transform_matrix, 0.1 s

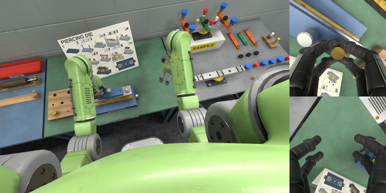R 446 -233 189, 0 0 -100, -72 70 -1, 60, tips 18 -38 146, 18 38 147, -18 38 147, -18 -38 147. L 449 161 153, 0 0 -100, -52 86 0, 0, tips 19 7 145, 18 -6 146, -18 -5 146, -18 6 146. Base. Head -13 67. Camera 90 -15 844, 38 -9 -92, -23 -97 0
right matrix: -0.697 -0.717 0.004 0.446 -0.717 0.697 -0.003 -0.233 -0.001 -0.005 -1.000 0.189; gripper: 0.060; thumb: 0.018 -0.038 0.146; index: 0.018 0.038 0.147; middle: -0.018 0.038 0.147; ring: -0.018 -0.038 0.147
left matrix: -0.856 -0.518 -0.003 0.449 -0.518 0.856 -0.001 0.161 0.003 0.001 -1.000 0.153; gripper: 0.000; thumb: 0.019 0.007 0.145; index: 0.018 -0.006 0.146; middle: -0.018 -0.005 0.146; ring: -0.018 0.006 0.146
base: 0.000 0.000 0.000
head: -0.234 1.171

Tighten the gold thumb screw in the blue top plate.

right matrix: -0.697 -0.717 0.005 0.446 -0.717 0.697 -0.004 -0.233 -0.001 -0.006 -1.000 0.190; gripper: 0.061; middle: -0.018 0.039 0.147; ring: -0.018 -0.039 0.147
left matrix: -0.998 -0.064 -0.004 0.448 -0.064 0.998 0.001 0.162 0.004 0.001 -1.000 0.154; thumb: 0.018 -0.001 0.141; index: 0.018 0.010 0.139; middle: -0.018 0.010 0.139; ring: -0.018 -0.009 0.138
head: -0.234 1.170
